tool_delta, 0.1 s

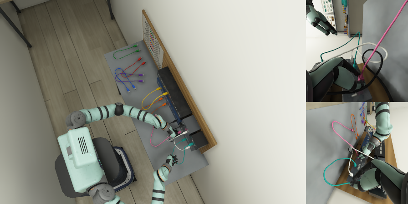R 184 1550 170, 71 71 3, -4 0 100, 0, tips 13 32 104, 13 47 106, 6 36 62. L 211 1608 367, 67 70 25, -41 7 91, 4, tips 13 -26 105, 14 -49 106, 6 -37 56. Base. Camera 2576, 2 94 35, 100 -2 0

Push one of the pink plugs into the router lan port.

R500500500500500500500t500500500i500500499m500500500 L499500501500500500496t501492498i501507498m500500500 B500500500
